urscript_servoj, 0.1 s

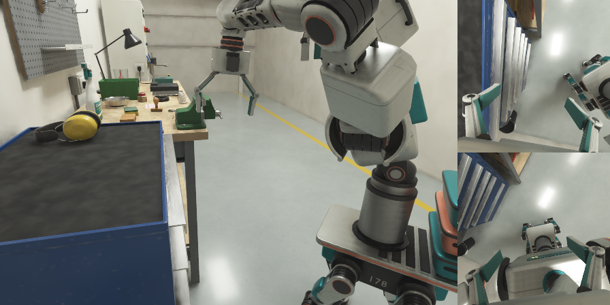R joints 165 1 -78 76 -91 141 -144, 360 44 1199, -6 0 -100, 0 -100 0, 144. L joints 17 135 28 109 -82 106 131, 503 389 1057, 7 7 -100, -74 -66 -10, 144. Torso joints 130. Camera 80 1063 1248, 48 -80 -37, -85 -52 1
servoj([2.8801, 0.0203, -1.3650, 1.3244, -1.5802, 2.4539, -2.5071]) # right
rq_move(0) # right
servoj([0.2939, 2.3574, 0.4841, 1.9045, -1.4244, 1.8521, 2.2885]) # left
rq_move(0) # left
set_torso([0.130])

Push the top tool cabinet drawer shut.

servoj([2.8821, 0.0196, -1.3646, 1.3236, -1.5804, 2.4548, -2.5073]) # right
servoj([0.3073, 2.3732, 0.4939, 1.8908, -1.4123, 1.8816, 2.2728]) # left
